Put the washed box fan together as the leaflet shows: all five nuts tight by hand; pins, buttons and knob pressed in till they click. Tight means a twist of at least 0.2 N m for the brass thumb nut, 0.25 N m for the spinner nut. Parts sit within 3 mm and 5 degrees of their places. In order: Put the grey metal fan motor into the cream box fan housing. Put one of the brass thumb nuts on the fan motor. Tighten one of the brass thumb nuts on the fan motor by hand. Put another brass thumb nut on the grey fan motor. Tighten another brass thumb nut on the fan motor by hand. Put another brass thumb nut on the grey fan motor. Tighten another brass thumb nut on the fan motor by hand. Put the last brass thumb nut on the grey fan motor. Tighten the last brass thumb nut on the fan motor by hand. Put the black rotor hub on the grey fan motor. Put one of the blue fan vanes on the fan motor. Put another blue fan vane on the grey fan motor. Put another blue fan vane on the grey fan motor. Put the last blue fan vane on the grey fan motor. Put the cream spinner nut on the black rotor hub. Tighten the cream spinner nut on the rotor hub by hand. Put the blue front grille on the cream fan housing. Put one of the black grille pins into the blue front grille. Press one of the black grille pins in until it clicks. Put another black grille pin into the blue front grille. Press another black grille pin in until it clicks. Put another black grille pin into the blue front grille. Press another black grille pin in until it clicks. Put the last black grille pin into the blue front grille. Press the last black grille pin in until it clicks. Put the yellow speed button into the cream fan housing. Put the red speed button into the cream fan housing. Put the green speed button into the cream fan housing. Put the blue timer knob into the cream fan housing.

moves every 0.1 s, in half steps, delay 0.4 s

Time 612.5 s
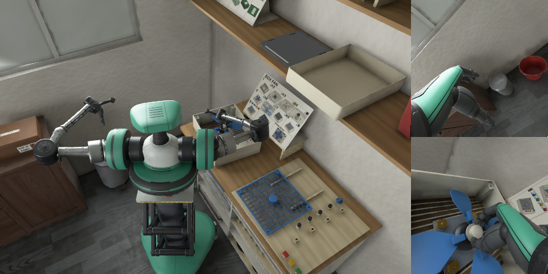C548 R528849587499600500559501581026t514525624i523567625m506567625r490541564l479539558e564770505 L346795552500600499541500409096t515512623i521394624m504394625r487393622l472396602e321749451

R502502502496574500500r500501497l500500498
R502502500498574500500e455512546
R502502500498576500500t505530489i498486496r500501497l500500498
R502502500498576500500
R502502500498574500500
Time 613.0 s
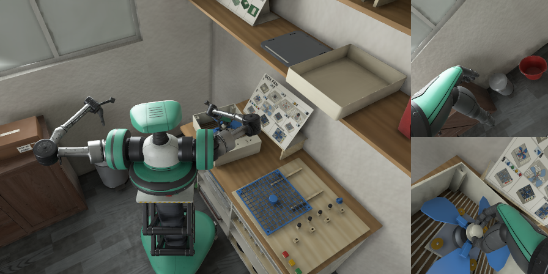C548 R528849587499600500597501525025t514526624i524566625m506567625r490541560l479541554e554772518 L346795552500600499541500409096t515512623i521394624m504394625r487393622l472396602e321749451

R502500500498568500500t504523493i498489497m499489496r500501499l500501499
R502490500498540500500t501508498i499496499m500496499r500501500l500501500
R502482500500510500500t500499500i500501500m500501500r500500501l500500501e498488504
R502480500500492500500t500499500i500501500
R500486500500478500500t500499500i500502500m500502500
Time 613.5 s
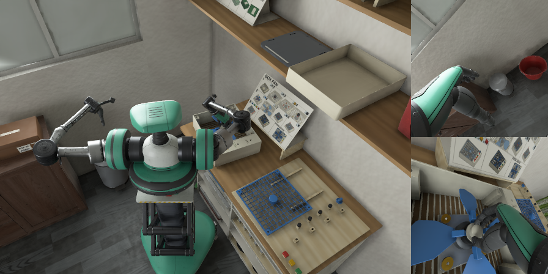C548 R528849587499600500593501463025t514526624i524566625m506567625r490542557l478541552e543777527 L346795552500600499541500409096t515512623i521394624m504394625r487393622l472396602e321749451

R500498500500444500500t500494500i500506500m500506500r500500502l500500502
R500500502502412500500i500506500r500500503
R500500500502396500500t501497500r500500504l501498503e558476451
R498498498502394500500r500500503l501498503
R498498498502394500500l501499504
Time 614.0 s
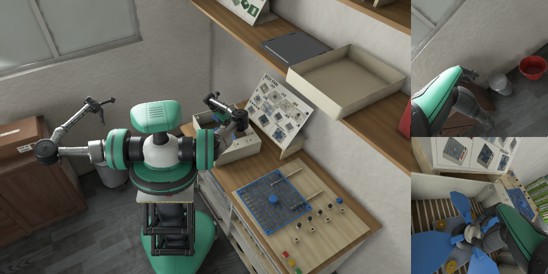C548 R529846587500600500594500465030t514524624i524568625m506569625r490542558l478541553e546774525 L346795552500600499541500409096t515512623i521394624m504394625r487393622l472396602e321749451

R498498498502394500500r500500502e556486427
R500498498502394500500
R500500498502402500500t500502500i500498500m500498500r500499503l500500501
R502510498502438502500t501506500r500499501
R502516500t500502500r500499501
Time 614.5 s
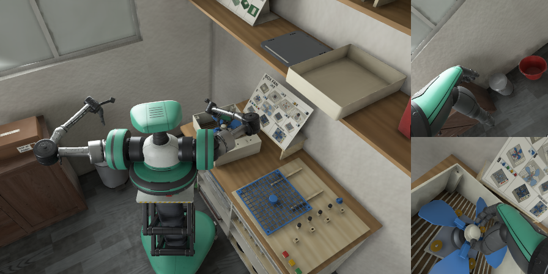C548 R528846587500600499583501556039t515520624i524574625m506573625r490542563l479539558e561770510 L346795552500600499541500409096t515512623i521394624m504394625r487393622l472396602e321749451

R500516502t500505500i500494500m500494500
R498510502500502500500i500490500m500491500
R500504500500504500500t500501500i500495500m500496500
R502502500500508500500t501505499i499499499
R500502498500532500500t502518496i498494498m500494497r500500498l500500498e489496524
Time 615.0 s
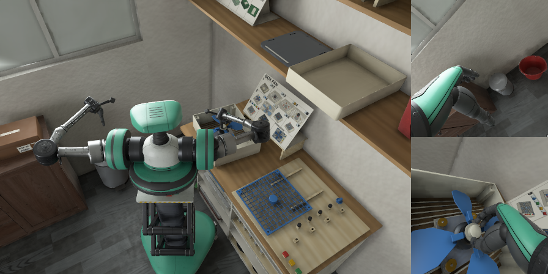C548 R528849587500600500539500592033t515523624i524571625m506571625r490541566l479539559e567769500 L346795552500600499541500409096t515512623i521394624m504394625r487393622l472396602e321749451

R500502500498558500500t503528491i498488496m500488495r500500497l501500497
R500502502498572500500t503530489i498485495m499485494r500500497
R502502502498576500500t503530489i498484495m499485494r500500497l501501497
R502502502500576500500t504530489r500500497
R502502500500574500500r500500497l500500498e458508551
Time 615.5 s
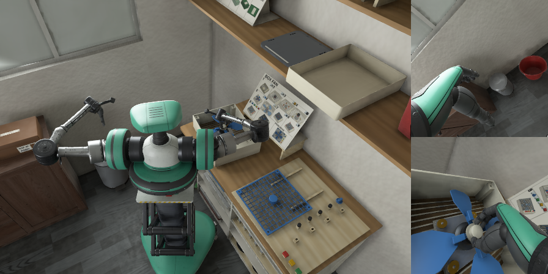C548 R528849587499600500559500581026t515526624i524567625m506568625r490540564l479539558e564769505 L346795552500600499541500409096t515512623i521394624m504394625r487393622l472396602e321749451

R502502500498574500500r500500497l500500498
R502502500498576500500
R502502500498576500500r500501498l500501498
R502502500498574500500e458514535
R504502500498574500500
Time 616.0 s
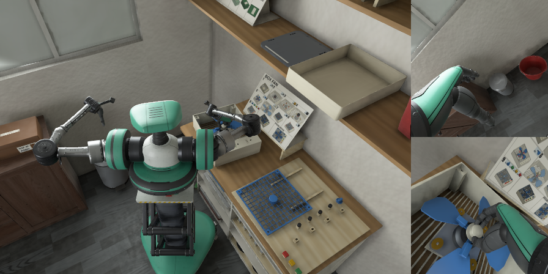C548 R528849587499600500597501525025t514526624i524566625m505567625r490540559l479540554e554772518 L346795552500600499541500409096t515512623i521394624m504394625r487393622l472396602e321749451

R504500500498568500500t504523493i498489497m500489496r500501499
R502492498498542500500t501508498i499496499m500496499r499500500
R502482498498512500500t500499500i500501500m500501500r500499500
R502482500500492500500i500501500m500501500
R502488500502478502500t500499500i500502500m500503500
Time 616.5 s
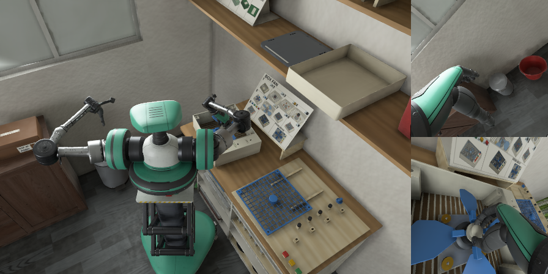C548 R528849587500600500591500459025t514526624i524566625m505567625r491541557l479541552e543777527 L346795552500600499541500409096t515512623i521394624m504394625r487393622l472396602e321749451

R500498500502444502500t500494500i500506500m500507500r500500503l500499502e530482482
R500498502502412500500i500506500m500505500r500499504l501498503
R498498500502398498500t501496500m501503500l500499505
R498498498502394500500t501499500r500500505
R498500498500394500500l500500502e559480434
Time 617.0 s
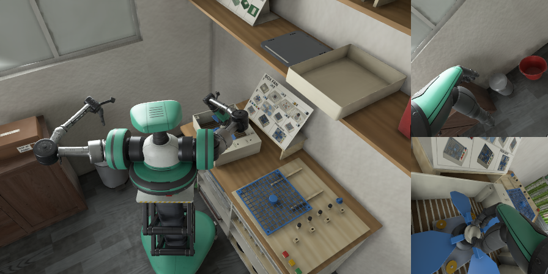C548 R529846587499600500594501465029t514524624i524568625m505569625r491540558l479541552e546774525 L346795552500600499541500409096t515512623i521394624m504394625r487393622l472396602e321749451

R500498498502394500500r499501503l500500502
R500498498502394500500
R500498498502400500500r500500501l500500502
R500498500502436500500r500500501e523490457
hold
